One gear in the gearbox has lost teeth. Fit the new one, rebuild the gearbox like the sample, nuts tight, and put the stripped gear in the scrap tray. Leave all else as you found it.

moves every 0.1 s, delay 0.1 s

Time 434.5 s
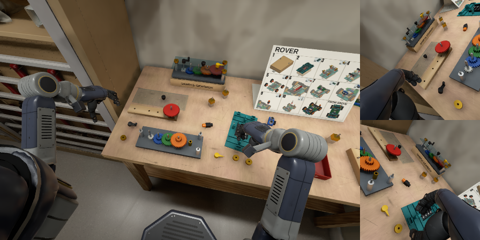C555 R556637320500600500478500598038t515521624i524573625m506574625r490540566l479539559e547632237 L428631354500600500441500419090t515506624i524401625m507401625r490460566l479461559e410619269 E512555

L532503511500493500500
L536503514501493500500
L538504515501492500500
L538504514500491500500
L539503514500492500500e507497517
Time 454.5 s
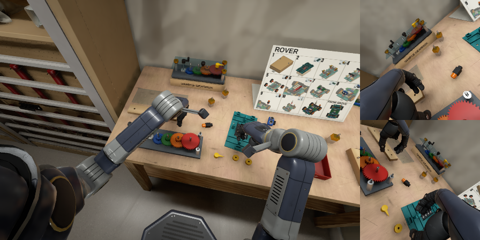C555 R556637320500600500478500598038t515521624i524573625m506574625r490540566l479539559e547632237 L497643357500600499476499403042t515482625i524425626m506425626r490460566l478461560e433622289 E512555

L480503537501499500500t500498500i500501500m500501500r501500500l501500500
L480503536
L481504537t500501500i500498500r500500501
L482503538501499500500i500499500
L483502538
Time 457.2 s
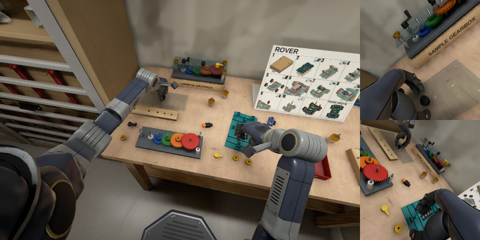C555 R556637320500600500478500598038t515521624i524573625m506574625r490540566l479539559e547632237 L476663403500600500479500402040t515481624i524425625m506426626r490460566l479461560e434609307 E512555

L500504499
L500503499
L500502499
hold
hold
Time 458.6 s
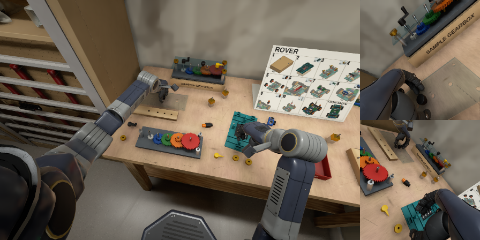C555 R556637320500600500478500598038t515521624i524573625m506574625r490540566l479539559e547632237 L476665403500600500479500402037t515479624i524427626m506428626r490460566l479461560e434609307 E512555

Lt500488500i500512500m500512500
Lt500496500i500506500
Lt500497500i500503500m500501499
Lt500494498i499504499m500505498r500500499l500500499
Lt502479492i498511496m499512495r500500497l500500498
Lt503469486i497516493m499517492l500500497
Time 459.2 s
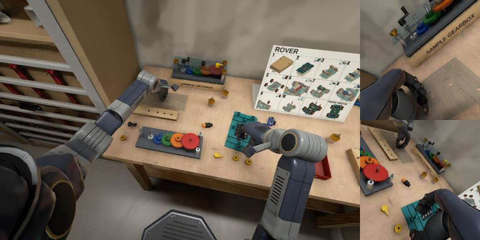C555 R556637320500600500478500598038t515521624i524573625m506574625r490540566l479539559e547632237 L476665403500600500479500402015t515468624i524439625m506439625r490460565l479461559e434609307 E512555

Lt502476490i498512495m499513494r500500497
L500498499t502475491i498513496m499514494r500500497l501500497
Lt502475490r500500497
Lt502476491i498512496r500500497l500500498
Lt502480493i498509497m500511495r500500497l500500498
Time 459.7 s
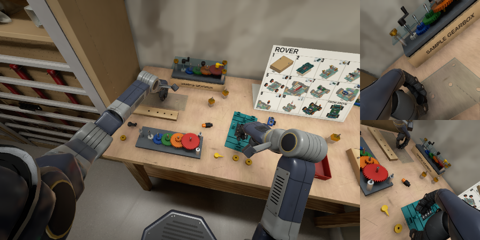C555 R556637320500600500478500598038t515521624i524573625m506574625r490540566l479539559e547632236 L476665402500600500479500402013t515468624i524441625m506439625r490460561l479461555e434609307 E512555

Lt501484495i498507497m500509496l500500498
Lt501488496i498505498m500508497r500499497l500499498
Lt501490497i499504498m500506497l500499498
Lt501491498i499503499m500506498
L500498499t501487496i499505498m500508497r500499499l500499499
L500497499t502481494i499508498m500510496r500498499
L500495499
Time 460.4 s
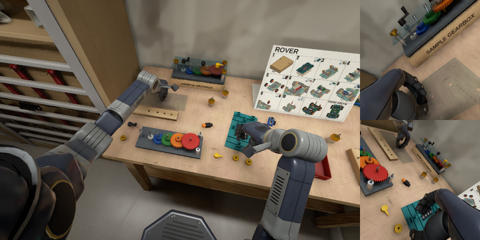C555 R556637320500600500478500598038t515521624i524573625m506574625r490540566l479539559e547632236 L476665403500600500479500402014t515469624i524440625m506439626r490459557l479459551e434609307 E512555

L500493499500500501500l500499500
L499493499t501484495
L500493499500500501500t501486496i498506498m499509497
L500491498500500502500t501487496i498505498m499508496
L501489498
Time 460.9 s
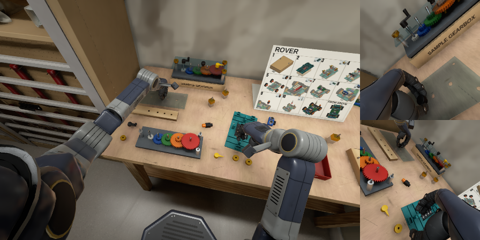C555 R556637320500600500478500598038t515521624i524573625m506574625r490540566l479539559e547632236 L476662402498600500479499402014t515468624i524441625m506439626r490457556l478458551e434608307 E512555

L501487497501500501500t500488496m500508496e496496502
L501486497501500501500t501486496i499506498
L500486497500500501500t501483494i499508497m500510496
L501486496500500501500t501480493i499509497m500511495
L501487497
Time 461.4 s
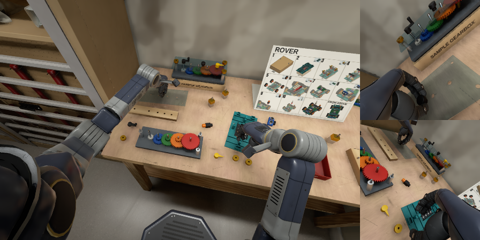C555 R556637320500600500478500598038t515521624i524573625m506574625r490540566l479539559e547632236 L476656402496600501479500402013t515468624i524441625m506439626r490457556l478458551e432608308 E512555

L501491498500500501500t501481493i498508497
L501494499
Lt501482494
L500498498
L500498498
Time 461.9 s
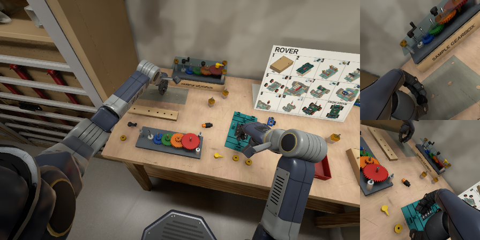C555 R556637320500600500478500598038t515521624i524573625m506574625r490540566l479539559e547632236 L476653401495600501479500402013t515468624i524441625m506439626r490457556l478458551e432607308 E512555

hold
L500496497
L501491495501500501500
L502487491501500502500
L503483488
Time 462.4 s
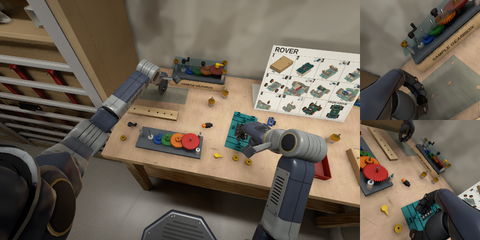C555 R556637320500600500478500598038t515521624i524573625m506574625r490540566l479539559e547632236 L476650400494600501479500402013t515468624i524441625m506439626r490457556l478458551e431608307 E512555

L503481485501500502500
L503480481501500502500
L505484475500500502500
L507490466t501483494i498507498m500510495e494510487
L508494460501500501500
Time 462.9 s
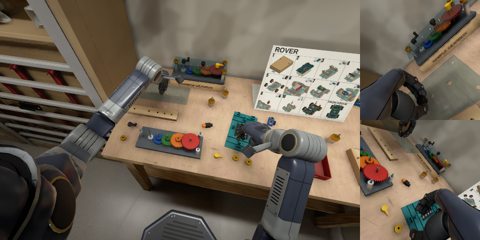C555 R556637320500600500478500598038t515521624i524573625m506574625r490540566l479539559e547632236 L479642389491600503479501402013t515468624i524441625m506439626r490457556l478458551e428611302 E512555

L510496458
L511496458500500501500
L510495459500500502500e500511484
L510496459
L509496460
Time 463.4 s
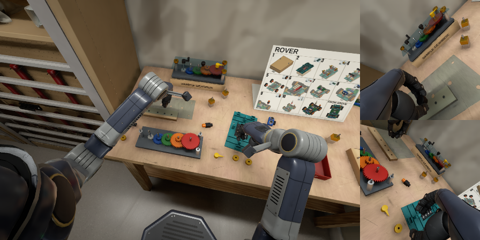C555 R556637320500600500478500598038t515521624i524573625m506574625r490540566l479539559e547632237 L484639367489599505479502402014t515468624i523441625m507439626r490457556l478458551e428619291 E512555

L510496460500500501500
L509496459500500502500
L508498463e504508485
L507501471500500501500
L506503478
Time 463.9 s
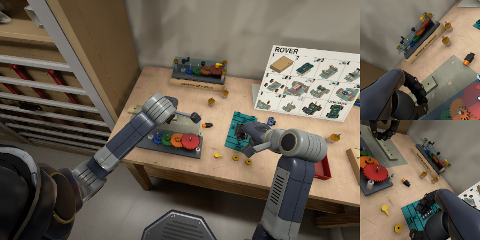C555 R556637320500600500478500598038t515521624i524573625m506574625r490540566l479539559e547632237 L488638346488599505479503402014t515468624i523441625m507439626r490457556l478458551e431625281 E512555

L506504482
L505503485
L504501488
L502500492
hold
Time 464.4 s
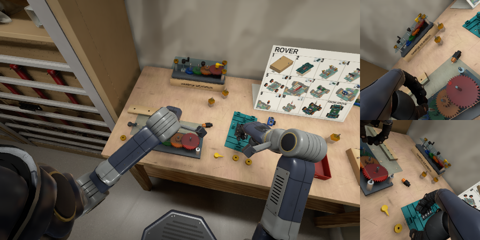C555 R556637320500600500478500598038t515521624i524573625m506574625r490540566l479539559e547632237 L491639338488599505479502402014t515468624i523441625m507439626r490457556l478458551e433628276 E512555

hold
L499499499
hold
hold
hold
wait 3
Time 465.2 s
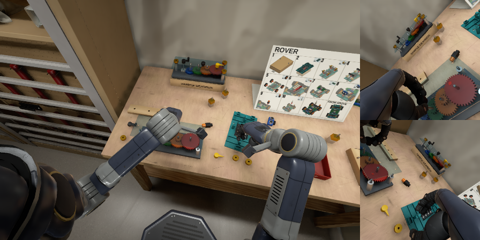C555 R556637320500600500478500598038t515521624i524573625m506574625r490540566l479539559e547632237 L491640338488599505479502402014t515468624i523441625m507439626r490457556l478458551e433628275 E512555

L500501499
L500502499
L499503499
L500504499
L501505499
L501504499e498500499
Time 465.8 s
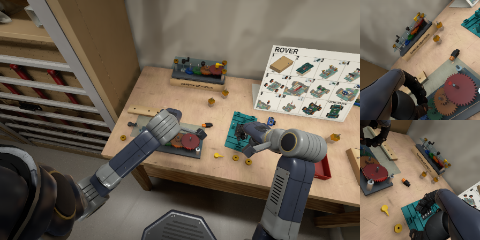C555 R556637320500600500478500598038t515521624i524573625m506574625r490540566l479539559e547632237 L491642338488599505479502402014t515468624i523441625m507439626r490457556l478458551e433628273 E512555

L500504499
L499503500
L500502499
L500502498
Li499506498m499511495
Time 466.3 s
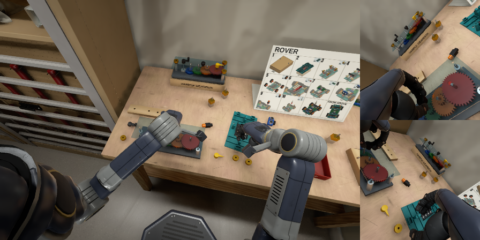C555 R556637320500600500478500598038t515521624i524573625m506574625r490540566l479539559e547632237 L491644338488599505479502402014t515468624i523441625m507439626r490457556l478458551e433629271 E512555

hold
hold
hold
L499500499500499500500
hold
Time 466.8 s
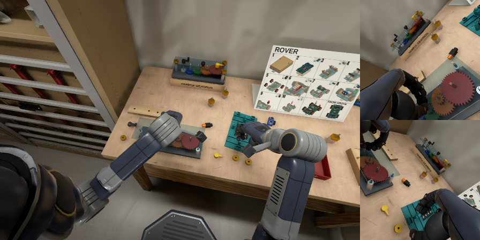C555 R556637320500600500478500598038t515521624i524573625m506574625r490540566l479539559e547632237 L491644338488599505479502402013t515468624i524440625m506439626r490457556l478458551e433629271 E512555

L500501498
L500502498
L499502499
L499502500
hold
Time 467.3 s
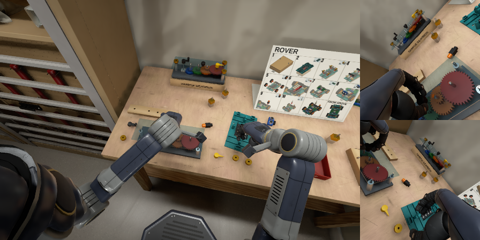C555 R556637320500600500478500598038t515521624i524573625m506574625r490540566l479539559e547632237 L491646338488599505479502402013t515468624i524440625m506439626r490457556l478458551e434629270 E512555

L500500499
hold
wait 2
L500499498
L500499498500501501500
L500500498
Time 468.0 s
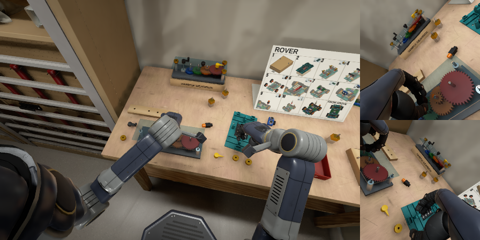C555 R556637320500600500478500598038t515521624i524573625m506574625r490540566l479539559e547632237 L491646338487599505479502402013t515468624i524440625m506439626r490457556l478458551e434629269 E512555

L500501499
L500501499
L500501498
L499502498
L499502499
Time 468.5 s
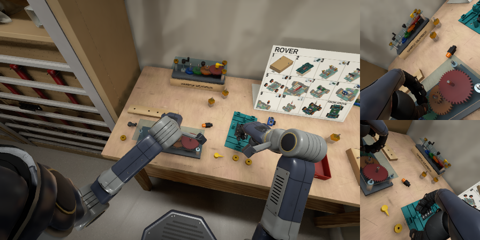C555 R556637320500600500478500598038t515521624i524573625m506574625r490540566l479539559e547632237 L491647337487599505479502402013t515468624i524440625m506439626r490457556l478458551e434630268 E512555

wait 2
L500499499
hold
Lt500484495m499512494
L500500499
L500500498501500499500
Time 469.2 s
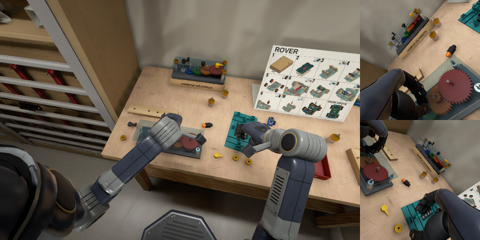C555 R556637320500600500478500598038t515521624i524573625m506574625r490540566l479539559e547632237 L491648338487599505479502402013t515468624i524441625m505439626r490457556l478458551e434630268 E512555

L500501498t500482494i499507498
L500502499
L500502499
L500502498
L500502498
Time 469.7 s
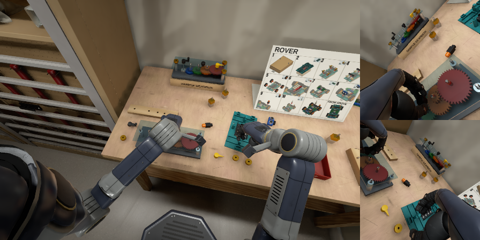C555 R556637320500600500478500598038t515521624i524573625m506574625r490540566l479539559e547632237 L491649337488599505479503402013t514468624i524441625m505439626r490457556l478458551e435630265 E512555

hold
Lt501484495i499506498
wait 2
L500501499500500501500
L500502499501500502500
hold
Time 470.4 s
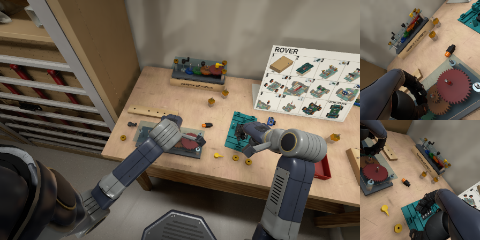C555 R556637320500600500478500598038t515521624i524573625m506574625r490540566l479539559e547632237 L491650338487599506479503402013t514468624i524441625m505439625r490457556l478458551e435630265 E512555

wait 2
Lt500491498i499503499m500506498
L500501499t500499500i500500501m500501500
Lt500501500i500498500m500499500
Lt500503500i500497500m500497500
L499500500t500504499i500496499m500496499
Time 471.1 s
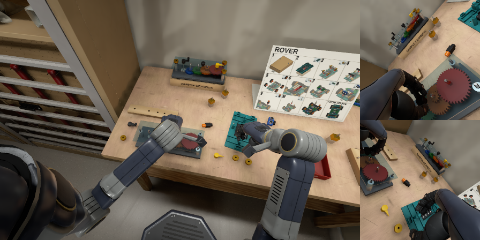C555 R556637320500600500478500598038t515521624i524573625m506574625r490540566l479539559e547632237 L491650337486599506479503402017t514470624i524439625m505437626r490457556l478458551e435630265 E512555

Lt500508500i500491500m500492500r500501502l500501501
L500499499500500500500i500491500m501493500r500503503l501502505
Lt501504501m501495500r500502506l500501503
Lr500501504l501502503
Ll501502503
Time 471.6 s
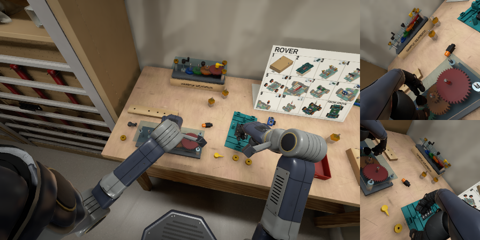C555 R556637320500600500478500598038t515521624i524573625m506574625r490540566l479539559e547632237 L491650337486599506479503402034t515478625i524429625m506429626r490460561l478460555e435630266 E512555

L499497500r500500502
L499494500r500500502l500500502
L499492499r500500502
L499490498r500500502l500500501
L496489499499500498500r500500502l500500501
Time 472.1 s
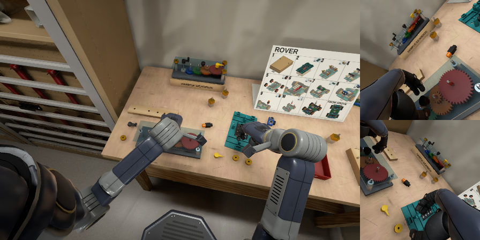C555 R556637320500600500478500598038t515521624i524573625m506574625r490540566l479539559e547632237 L491647338486599506479503402034t515477625i524429625m506428626r490460564l479461558e434630268 E512555

L492488501498500497500l500500501
L484488502498500496500e493499498
L476489503497500494500
L467493504497500495500
L461497504498500497500l500500501
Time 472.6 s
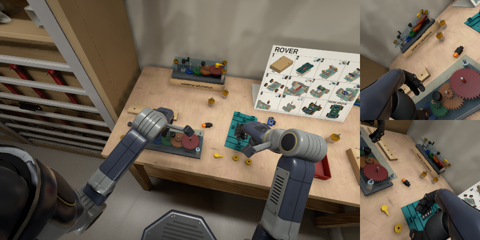C555 R556637320500600500478500598038t515521624i524573625m506574625r490540566l479539559e547632237 L481641339494600501479500402034t515477625i524429625m506428626r490460566l479461559e432630264 E512555

L458499503499500498500
L457501504e509503477
L456501504500500499500
L455501504500500498500e495499492
L455501504
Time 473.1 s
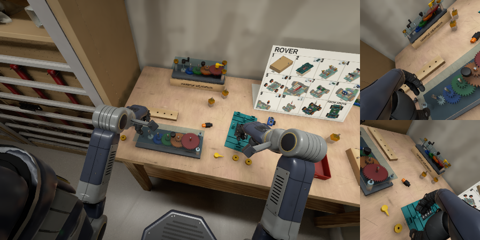C555 R556637320500600500478500598038t515521624i524573625m506574625r490540566l479539559e547632237 L457641342498600500478500402034t515477625i524429625m506428626r490460566l479461560e435631253 E512555

L457502503500500499500e498500498
L462505502e509501500
L469509502e511502501
L477514501500500500500e517502500
L484519499
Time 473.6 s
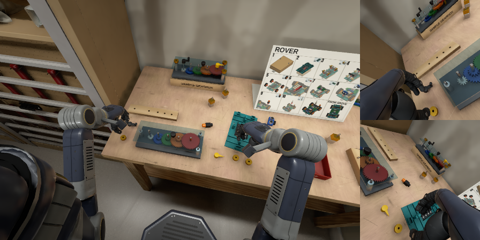C555 R556637320500600500478500598038t515521624i524573625m506574625r490540566l479539559e547632237 L437646344500600500478500402034t515477625i524429625m506428626r490460566l479461560e439632252 E512555

L489520499
L492519499e519502499
L496519499
L499518499
L499516499
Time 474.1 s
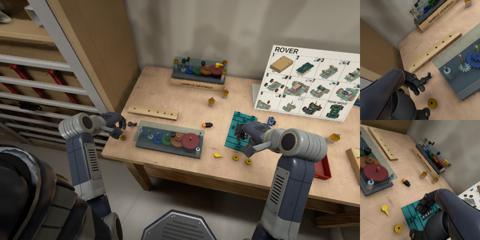C555 R556637320500600500478500598038t515521624i524573625m506574625r490540566l479539559e547632237 L433657344500600500478500402034t515477625i524429625m506428626r490460566l479461560e449632251 E512555

L500515499
L500512499
L499508498
L499504499
hold
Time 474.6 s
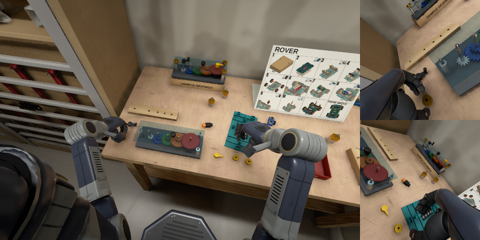C555 R556637320500600500478500598038t515521624i524573625m506574625r490540566l479539559e547632237 L433663344500600500478500402034t515477625i524429625m506428626r490460566l479461560e454632250 E512555

L501499499
hold
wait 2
R493500501500501500500t500509500i500492500m500492500
R484501504500503500500t500513500i500488500m500488500
R476503506500506500500i500489500m500488500
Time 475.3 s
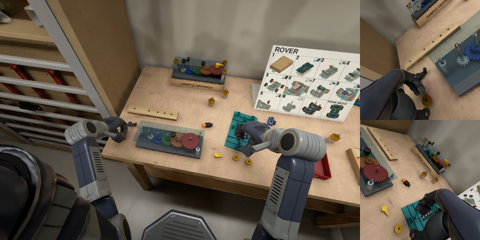C555 R554637321500600500479500598030t515525625i524569626m506569625r490540566l479539559e547632237 L433663344500600500478500402034t515477625i524429625m506428626r490460566l479461560e454632250 E512555

R469504508500507500500t501505498i500497499m500498499
R464504509500508500500t500502500i500497500m500498500
R462504510501509500500t501505498i500497499m500497499
R462503511501509500500t501512497i499493498m499493498r500500497l501500497
R464504511500508500500t500499500i500499500m500499500r500500501l501500500e485497510
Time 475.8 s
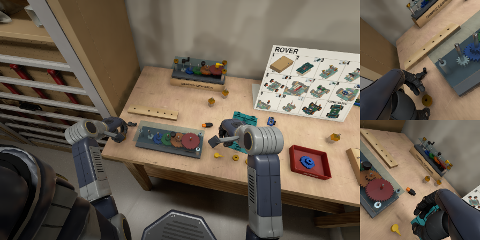C555 R535640327500600500494500600009t516536623i524560625m506560624r490540566l479539559e546632238 L433663344500600500478500402034t515477625i524429625m506428626r490460566l479461560e454632250 E512555

R468505510500507500500t500501500i500499500m500499500r500499500
R473507508500505500500t499493502i501504501m500503501r500500502l500500502
R481509506i500502501m500502501
R486511504
R491510503m500500501
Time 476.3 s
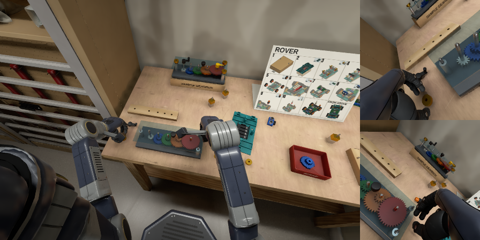C555 R520644332501600500503500600011t515534624i524560625m506560625r490540566l479539560e541631241 L433663344500600500478500402034t515477625i524429625m506428626r490460566l479461560e454632250 E512555

R494509501
R497508500
R500506499
R501504498
R501503498
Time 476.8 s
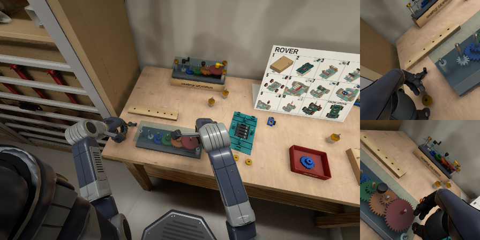C555 R518649333501600500503500600012t515533624i523560626m506560626r490540566l479539560e541631240 L433663344500600500478500402034t515477625i524429625m506428626r490460566l479461560e454632250 E512555

hold
hold
hold
R501502499
R501503499
R501503499
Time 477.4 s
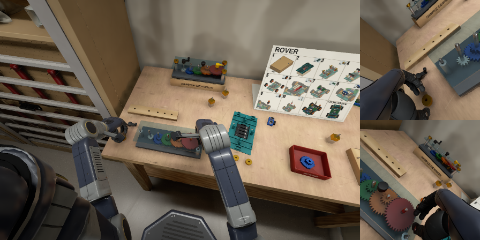C555 R518650333500600500503500600012t515533624i523560626m506560625r490540566l479539560e542631239 L433663344500600500478500402034t515477625i524429625m506428626r490460566l479461560e454632250 E512555

R501504499
hold
R501503500i501501500m500501500
Rt500500501
R501504500
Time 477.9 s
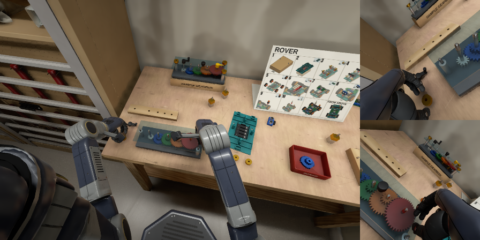C555 R518650333500600500503500600012t515533624i524560625m506560625r490540566l479539560e542631240 L433663344500600500478500402034t515477625i524429625m506428626r490460566l479461560e454632250 E512555

R500501500
hold
hold
Rt501501499i499500500
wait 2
R501499499
R501497499
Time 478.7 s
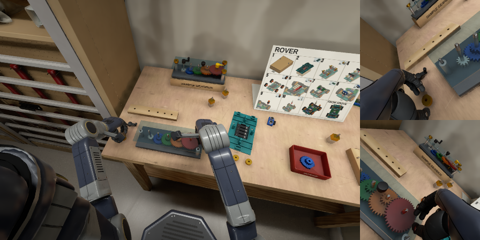C555 R518650333500600500503500600012t515534624i523561625m506560625r490540566l479539560e542631240 L433663344500600500478500402034t515477625i524429625m506428626r490460566l479461560e454632250 E512555

R500494499
R500492499
R500494499
hold
hold
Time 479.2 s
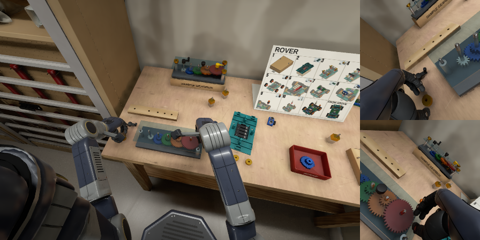C555 R518648333501600500503500600012t515534624i523561625m506560625r490540566l479539560e541631241 L433663344500600500478500402034t515477625i524429625m506428626r490460566l479461560e454632250 E512555

hold
R502496498t500490500i500509500m500509500
R504492497t500489500i500511500m500511500
R507488497501499500500
R511487496500498500500
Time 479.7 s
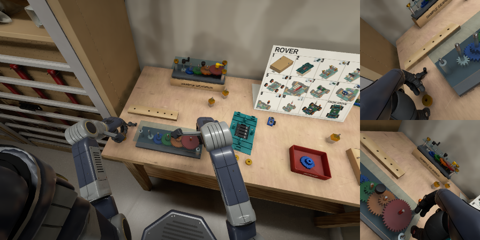C555 R520645333500600501503499600031t515524624i523570625m506570625r490540566l479539560e541631241 L433663344500600500478500402034t515477625i524429625m506428626r490460566l479461560e454632250 E512555

R523493492500496500500
R534500488500494501500
R539503486500494500500
R539503486500494500500
R539502486500494500500
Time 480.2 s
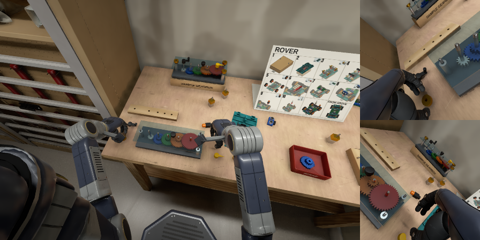C555 R537644327500600500492500600034t515523624i523571625m506571625r490540566l479539560e548632235 L433663344500600500478500402034t515477625i524429625m506428626r490460566l479461560e454632250 E512555

R538503486500495500500
R532509488500496500500
R526515489
R522519491500499500500
R519520492
